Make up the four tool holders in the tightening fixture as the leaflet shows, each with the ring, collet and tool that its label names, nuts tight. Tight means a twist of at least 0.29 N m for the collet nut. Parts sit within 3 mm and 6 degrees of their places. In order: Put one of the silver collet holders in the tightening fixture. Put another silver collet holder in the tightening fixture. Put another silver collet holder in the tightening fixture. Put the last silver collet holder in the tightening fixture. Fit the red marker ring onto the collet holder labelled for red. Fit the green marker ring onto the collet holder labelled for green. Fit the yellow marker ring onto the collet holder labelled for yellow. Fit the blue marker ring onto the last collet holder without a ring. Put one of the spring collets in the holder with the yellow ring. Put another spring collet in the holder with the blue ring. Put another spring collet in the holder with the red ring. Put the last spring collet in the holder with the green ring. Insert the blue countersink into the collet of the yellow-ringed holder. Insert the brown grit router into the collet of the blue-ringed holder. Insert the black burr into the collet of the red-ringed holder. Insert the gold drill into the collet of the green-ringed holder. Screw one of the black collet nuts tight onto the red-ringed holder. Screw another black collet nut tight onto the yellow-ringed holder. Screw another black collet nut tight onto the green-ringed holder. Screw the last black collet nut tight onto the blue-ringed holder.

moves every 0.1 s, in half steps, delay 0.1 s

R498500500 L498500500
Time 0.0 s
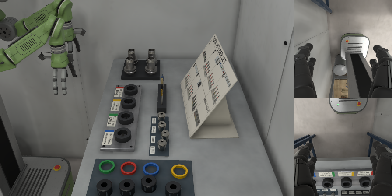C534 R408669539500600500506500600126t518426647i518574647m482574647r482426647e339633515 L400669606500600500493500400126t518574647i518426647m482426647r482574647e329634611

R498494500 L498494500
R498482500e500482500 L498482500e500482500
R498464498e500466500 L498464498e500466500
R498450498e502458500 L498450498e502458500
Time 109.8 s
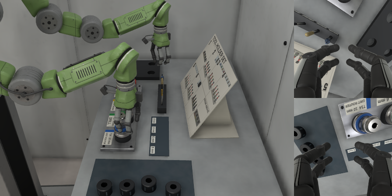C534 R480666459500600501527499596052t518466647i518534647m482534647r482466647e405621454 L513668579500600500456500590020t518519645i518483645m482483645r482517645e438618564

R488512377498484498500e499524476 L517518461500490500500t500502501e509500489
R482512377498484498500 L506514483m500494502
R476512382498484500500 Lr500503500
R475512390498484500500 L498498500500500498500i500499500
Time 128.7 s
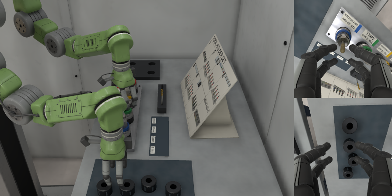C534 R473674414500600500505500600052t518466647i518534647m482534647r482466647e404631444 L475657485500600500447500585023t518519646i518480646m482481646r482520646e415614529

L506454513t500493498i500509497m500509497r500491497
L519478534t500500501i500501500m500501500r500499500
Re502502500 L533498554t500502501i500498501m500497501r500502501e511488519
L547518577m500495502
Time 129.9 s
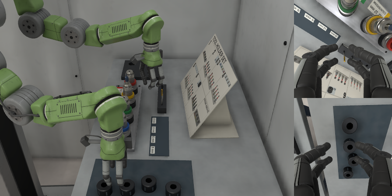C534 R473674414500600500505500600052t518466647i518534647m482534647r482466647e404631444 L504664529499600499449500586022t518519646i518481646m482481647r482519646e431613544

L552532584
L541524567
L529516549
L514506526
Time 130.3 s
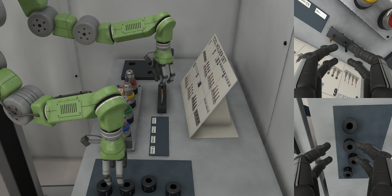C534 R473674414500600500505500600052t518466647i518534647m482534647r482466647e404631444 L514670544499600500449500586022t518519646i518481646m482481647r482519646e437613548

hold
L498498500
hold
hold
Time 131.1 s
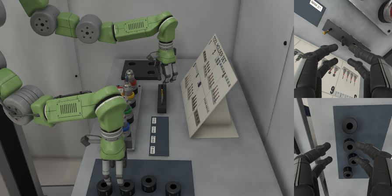C534 R473674414500600500505500600052t518466647i518534647m482534647r482466647e404631444 L516672547500600500449500586022t518519646i518481646m482481647r482519646e439613549

L496542501500496498500t500498500i500502500m500503500r500498500
L496542501500496498500t500495500i500504500m500505500r500496500
L498536500500496500500m500506499
L498520500t500495500i500504500m500506499r500496500
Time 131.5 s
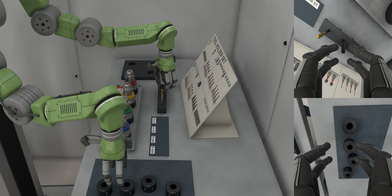C534 R473674414500600500505500600052t518466647i518534647m482534647r482466647e404631444 L516681547500600500446500584018t518517646i518483646m482483647r482517646e438616549

L498508500t500496500i500504500m500505500r500496500
Lt500496500i500504500m500504500r500496500
Lt500496500i500504500m500504500r500496500
Lt500496500i500504500m500505500r500496500
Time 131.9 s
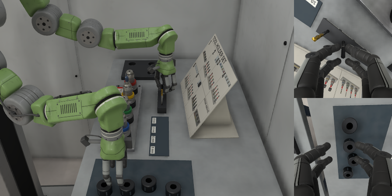C534 R473674414500600500505500600052t518466647i518534647m482534647r482466647e404631444 L516684547500600500446500584008t518511646i518487646m482489646r482512646e439617549

Lt500501500i500499500r500496500
Lt500501500m500504500r500496500
Li500500499r500496500
Lt500498499i500502499m500501499r500499499
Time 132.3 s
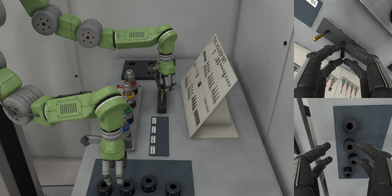C534 R473674414500600500505500600052t518466647i518534647m482534647r482466647e404631444 L516684547500600500446500584007t518511647i518487646m482494647r482508647e439617549

Lt500494498i500508498m500507497r500494497
Lt500490496i500514495m500513494r500488494
Li500514494m500513493
L498494502t500491496m500513494r500487494
L498478502i500513494
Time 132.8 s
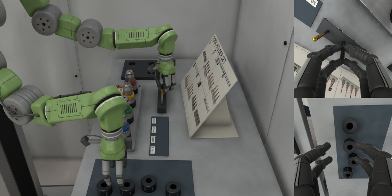C534 R473674414500600500505500600052t518466647i518534647m482534647r482466647e404631444 L516684547500600500446500584003t518509646i518490646m482496646r482507646e439617549

L496458501m500513494
L494432503
L491408505t500490496i500514494m500514493r500486494
L481394511t500490495r500486493
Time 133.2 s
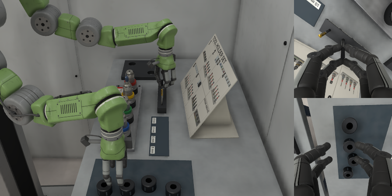C534 R473674414500600500505500600052t518466647i518534647m482534647r482466647e404631444 L516673547500600500446500584003t518509646i518490646m482496646r482507646e438613550

L466394519
L443406530
L425426542
Re502502500 L410452550e428480518
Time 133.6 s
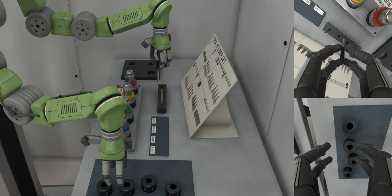C534 R473674414500600500505500600052t518466647i518534647m482534647r482466647e404631444 L509655551501600500446501584002t518508646i518490646m482496646r482507646e433609551

L400472556
L400486556
L408496553e429514512
L429504540e448520507
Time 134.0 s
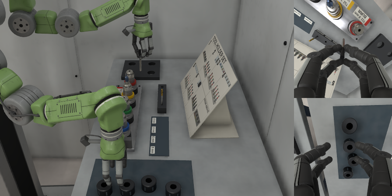C534 R473674414500600500505500600052t518466647i518534647m482534647r482466647e404631444 L490647562502600500446501584002t518508646i518490646m482496646r482507646e415607554

L451512527
L476508513
L491504505500498502500
hold
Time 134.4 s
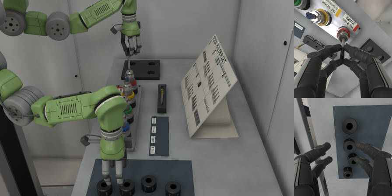C534 R473674414500600500505500600052t518466647i518534647m482534647r482466647e405632444 L479649568501600500446500584002t518508646i518490646m482496646r482507646e406611555

hold
L498506500
L500512498
L500516498i500515493
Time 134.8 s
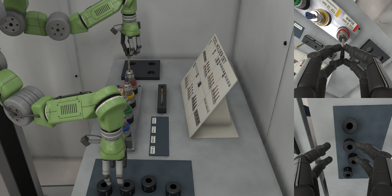C534 R473674414500600500505500600052t518466647i518534647m482534647r482466647e405632444 L479649568500600500445500583002t518508646i518490646m482496646r482507646e406611555

L498516500
L498510500
hold
L498500500
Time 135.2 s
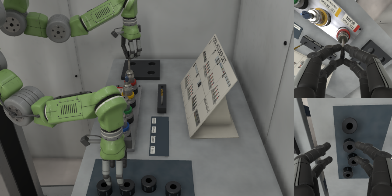C534 R473674414500600500505500600052t518466647i518534647m482534647r482466647e405632444 L479652568500600500445500583002t518508646i518490646m482496646r482507646e407613555

hold
L496502501
L498514500
L498528500
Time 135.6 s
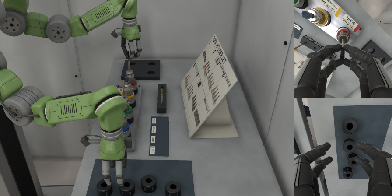C534 R473674414500600500505500600052t518466647i518534647m482534647r482466647e405632444 L479654567500600500445500584002t518508646i518490646m482496646r482507646e406614555

L498538500
L498542500
L498542502
L498536500t500493497i500512495m500511495r500489495
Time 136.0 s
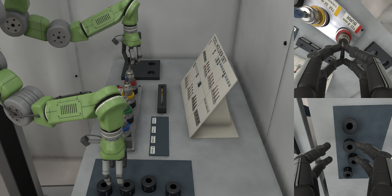C534 R473674414500600500505500600052t518466647i518534647m482534647r482466647e405632444 L479662567500600500445500584002t518508646i518490646m482496646r482507646e406619555

L498522500t500498499i500504498m500504498r500496498
L498508500t500501500i500499500m500499500r500501500
Lt500501500m500499500r500501500
Lt500501500i500498500m500498500r500502500
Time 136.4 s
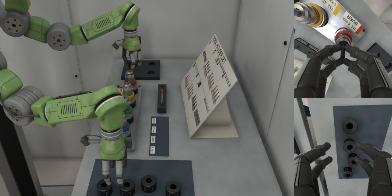C534 R473674414500600500505500600052t518466647i518534647m482534647r482466647e405632444 L479666568500600500445500583006t518510646i518489646m482494646r482508646e405622555

Lt500502500i500498500m500498500r500502500
Lt500506500i500494500m500493500r500506500
Lt500510500i500491500m500488500r500510500
Lt500507500i500494500m500489500
hold
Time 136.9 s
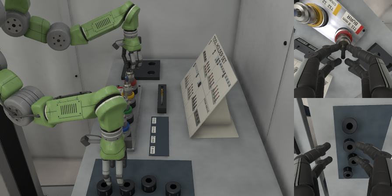C534 R473674414500600500505500600052t518466647i518534647m482534647r482466647e405632444 L479666568500600500445500584017t518516646i518484646m482488646r482514646e405622555

Lm500496500
hold
L496488501r500501500
L498470500
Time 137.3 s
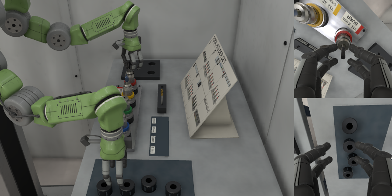C534 R473674414500600500505500600052t518466647i518534647m482534647r482466647e405632444 L479666568500600500445500584023t518520646i518481646m482480646r482519646e405622555

L498450500t500499500i500501500m500501500r500499500
L498430500t500495498i500506498m500507498r500493498
L501426496t500499500i500500501m500501500r500500501
L512440486500502500500t500496499i500505499m500505499r500495499
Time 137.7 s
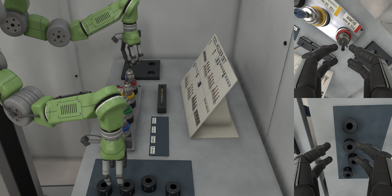C534 R473674414500600500505500600052t518466647i518534647m482534647r482466647e405632444 L479656568500600500445500584020t518518646i518482646m482482646r482518646e406617555

L529464472500506502500t500501501i500498501m500498501r500502501
L552492453500512502500
L572514434500514500500e560492484
L582530422500516498500
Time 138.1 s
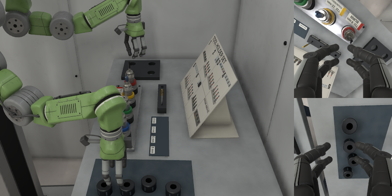C534 R473674414500600500505500600052t518466647i518534647m482534647r482466647e405632444 L485648562499600500449499586018t518517646i518483646m482483646r482517646e413610554

L584540420498518498500
L582548420498518498500
L577552425499516496500
L568558432499514494500
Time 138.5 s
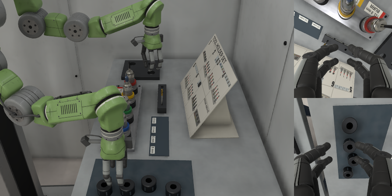C534 R473674414500600500505500600052t518466647i518534647m482534647r482466647e405632444 L503656545498600500460499592020t518518646i518482646m482482646r482518646e429611549

L552560449497510496500
L530554470497506496500
L513538488
L502520498
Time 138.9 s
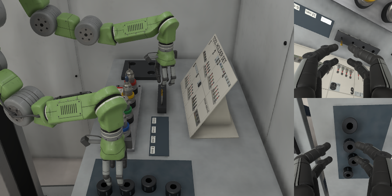C534 R473674414500600500505500600052t518466647i518534647m482534647r482466647e404632444 L515668534498600500467499594020t518518646i518482646m482482646r482518646e439612544

hold
hold
hold
L498514500
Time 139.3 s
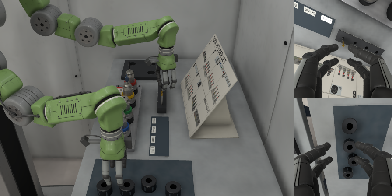C534 R473674414500600500505500600052t518466647i518534647m482534647r482466647e404632444 L516671533500600500467500594020t518518646i518482646m482482646r482518646e439614544

L498530500
L498540500
L498542500t500498500i500502500m500502500r500498500
L496542503t500496500i500504500m500504500r500496500
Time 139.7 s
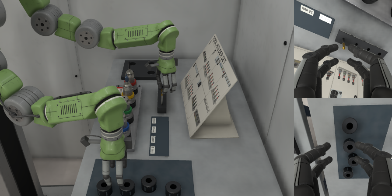C534 R473674414500600500505500600052t518466647i518534647m482534647r482466647e405632444 L516676533500600500467500594020t518518646i518482646m482482646r482518646e439616544

L498536500t500496500i500504500m500504500r500496500
L498520500t500496500i500504500m500504500r500496500
L498508500t500496500i500504500m500504500r500496500
Lt500496500i500504500m500504500r500496500
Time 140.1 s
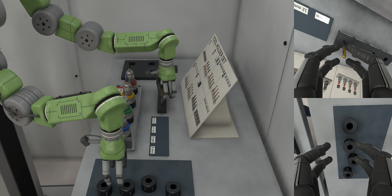C534 R473674414500600500505500600052t518466647i518534647m482534647r482466647e404632444 L516684533500600500467500594012t518513646i518486646m482486646r482514646e439618544

Lt500496500i500505500m500504500r500496500
Lt500496500i500505500m500504500r500495500
Lt500498500i500502500m500504500
Lt500501500i500499500m500505500r500495500
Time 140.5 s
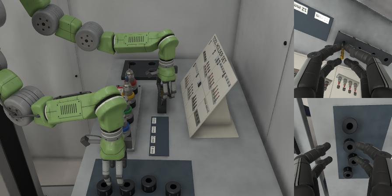C534 R473674414500600500505500600052t518466647i518534647m482534647r482466647e405632444 L516684533500600500467500594004t518509647i518490647m482490646r482509646e439618544

Lt500499499i500502499m500502500r500498500
Lt500495498i500508497m500505498r500495498
Lt500491497i500513495m500509495r500490495
L496494503t500489495i500516493m500513493r500487493
L496478503
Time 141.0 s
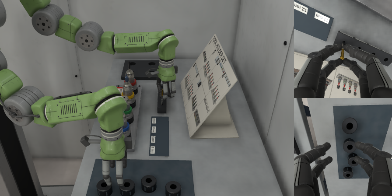C534 R473674414500600500505500600052t518466647i518534647m482534647r482466647e405632444 L516684533500600500467500594002t518508646i518491647m482494646r482506646e439618544

L498458500
L496428499t500490496
L490406497
L479392491
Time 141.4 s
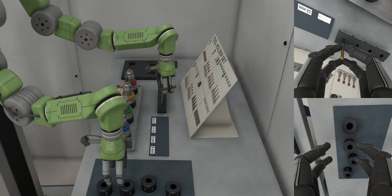C534 R473674414500600500505500600052t518466647i518534647m482534647r482466647e405632444 L515673533500600500467500594001t518508646i518491646m482494646r482505646e438615544

L463392481
L439408468
L420428456
Re502502500 L404454448e434484487
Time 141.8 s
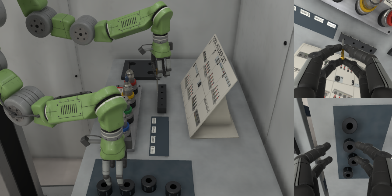C534 R473674414500600500505500600052t518466647i518534647m482534647r482466647e405632444 L508654529501600500467501594001t518508647i518491646m482494646r482505646e433611542

L400474445
L398490447
L407496450500502502500
L428504461
